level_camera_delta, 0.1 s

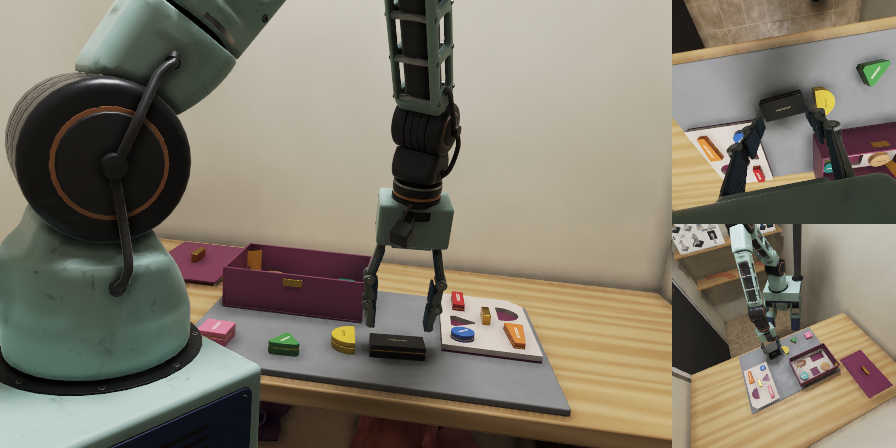R 116 322 804, 0 98 21, -100 0 2, 71. Camera 397, 2 24 97, 100 -7 0

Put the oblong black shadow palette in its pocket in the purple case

R500501500500500500519
